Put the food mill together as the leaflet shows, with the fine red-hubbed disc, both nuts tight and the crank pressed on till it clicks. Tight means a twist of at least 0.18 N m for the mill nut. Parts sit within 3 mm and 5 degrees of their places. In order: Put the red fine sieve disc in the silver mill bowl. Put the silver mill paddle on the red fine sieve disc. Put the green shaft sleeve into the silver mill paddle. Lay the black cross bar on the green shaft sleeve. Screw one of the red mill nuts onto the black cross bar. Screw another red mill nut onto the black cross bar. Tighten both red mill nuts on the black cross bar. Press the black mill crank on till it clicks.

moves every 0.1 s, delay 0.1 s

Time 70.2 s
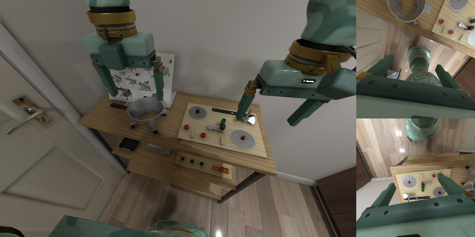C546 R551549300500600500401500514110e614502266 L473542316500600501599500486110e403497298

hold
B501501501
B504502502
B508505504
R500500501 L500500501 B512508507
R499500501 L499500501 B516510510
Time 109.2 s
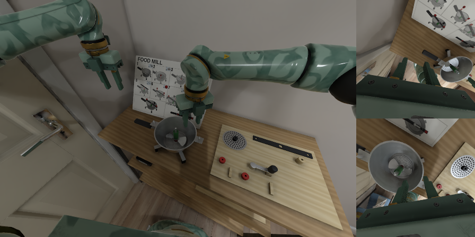C547 R514582326499600500594501533040e577520297 L436562355500600500599500486042e390519299

R557508498500487500500
R557510498500487499500
R556512497500487499500
R555513497499488499500
R555514497499488499500
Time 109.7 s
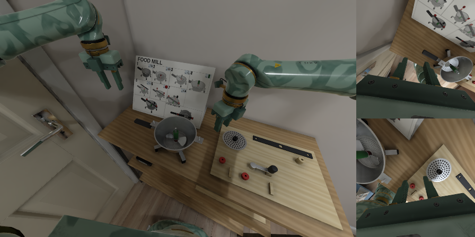C547 R543587325499600500584500555040e600520286 L436562355500600500599500486042e390519299

R555514498500488500500
R555514498500488500500
R555514498500488499500
R555514498500488499500
R554513498500487500500
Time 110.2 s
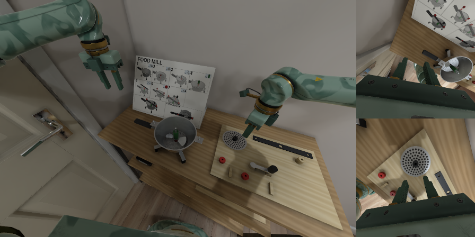C547 R572595324500600500570500572040e617524273 L436562355500600500599500486042e390519299

R555513498500487500500
R555514497500488499500
R554514497500488499500
R553513498500488499500
R550512498500489499500
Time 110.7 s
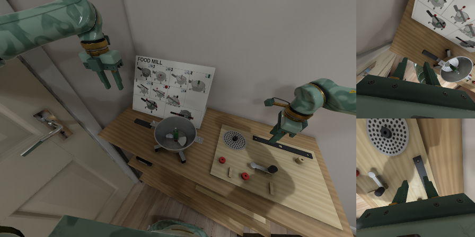C547 R600602323499600500552501585040e626528260 L436562355500600500599500486042e390519299

R538509498500491500500
R525506499500494500500
R512503499
hold
hold
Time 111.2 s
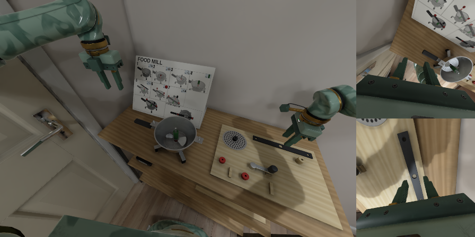C547 R615606323499600499542501591040e629530256 L436562355500600500599500486042e390519299

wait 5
R499499500
hold
hold
hold
R500505498
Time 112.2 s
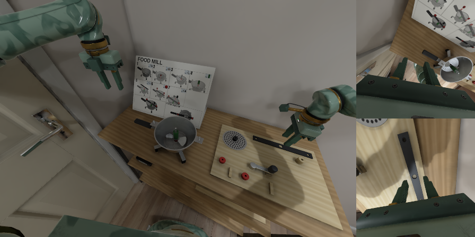C547 R614606323500600500542501591040e628530256 L436562355500600500599500486042e390519299

R500511497501499500500
R500519496
R500522496500499499500
R500519498
R500512499
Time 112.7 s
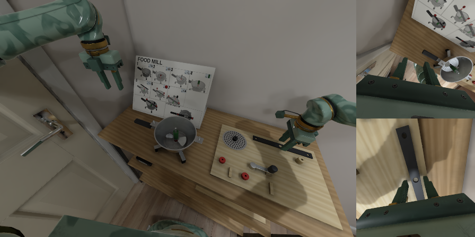C546 R614614322500600500541500591040e629533256 L436562355500600500599500486042e390519299

R500506499
hold
hold
hold
R500500500500500500460
hold
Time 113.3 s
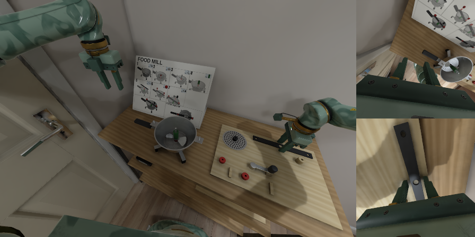C547 R615616322500600500541500591040e628534257 L436562355500600500599500486042e390519299

hold
hold
R500499499
R500492499
R499482500
R493467501
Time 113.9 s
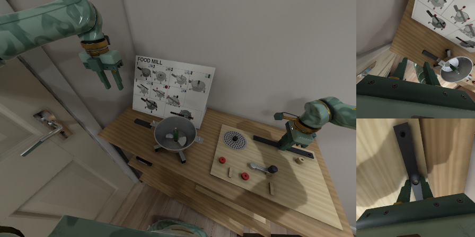C547 R614614322500600500541500591025e628534256 L436562355500600500599500486042e390519299

R483458502
R467463503
R453474504e491485515
R445481505e488488520
R444482505500500501500e486490522
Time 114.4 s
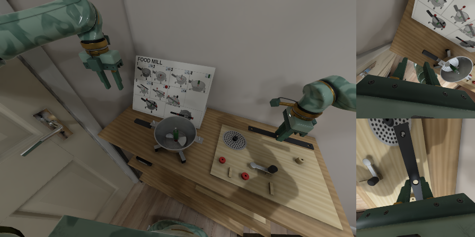C546 R599598323501600500541500591025e627526258 L436562355500600500599501486042e390519299

R445481505e483489524
R445481504
R445482504
R445483504
R445484504
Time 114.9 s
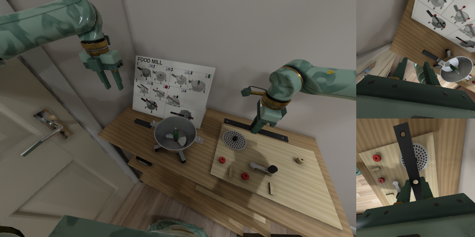C547 R571589326501600500541500591025e618521271 L436562355500600500599501486042e390519299

R444485504
R443489505
R443492505
R443495505
R443496504
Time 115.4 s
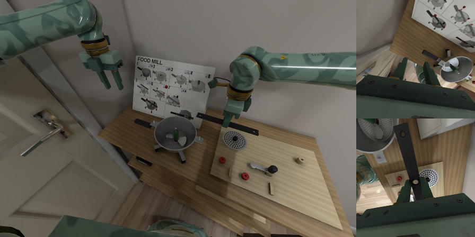C547 R542583328501600499541500591025e601517285 L436562355499600500599501486042e390519299

R443496504
R443496504
R444497505
R448497504
R460497503
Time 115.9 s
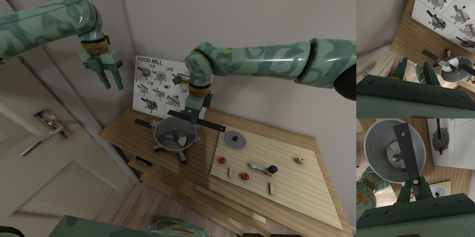C547 R512581331501600499541500591025e577517296 L436562355500600500599501486042e390519299

R474498502
R488498502501500501500
R496499501
hold
hold
hold
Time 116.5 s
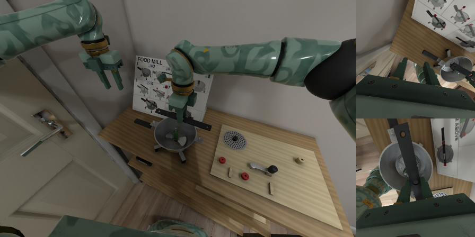C547 R502581332500600500541500591025e565518298 L436562355500600500599500486042e390519299

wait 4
R501499499
hold
hold
hold
R496502496
R491506492
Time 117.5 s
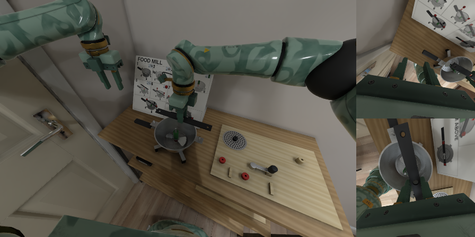C547 R503581331500600500541500591025e566518298 L436562355500600500599500486042e390519299

R485512488
R483516487
R488516490
R495514496
R499513499
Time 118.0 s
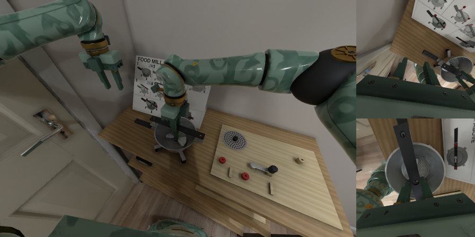C547 R496588327500600500541500591025e562521299 L436562355500600500599500486042e390519299

R501512499
R501511499
R501508499
R501504499
hold
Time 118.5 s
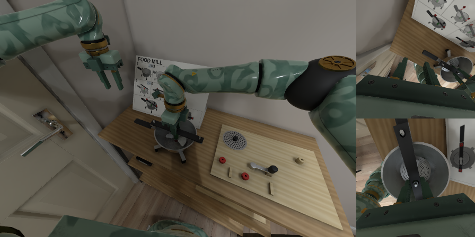C547 R496593327500600500541500591025e562525300 L436562355500600500599500486042e390519299

hold
R500500499500500500515
hold
hold
hold
R500496500
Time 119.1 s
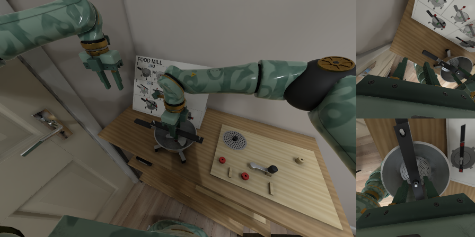C547 R496594327500600500541500591040e561525300 L436562355500600500599500486042e390519299

R501489500
R505479498500498500503
R513469494500496500500
R524471489500492500500
R537484483500488500500
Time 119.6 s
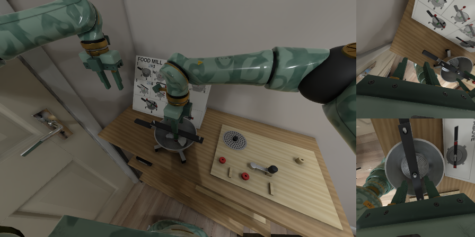C547 R500584325500600500537500593043e565520299 L436562355500600500599500486042e390519299

R546497480500485500500
R549502478499484500500
R549505478499484500500
R548507478499484499500
R545515479499485499500
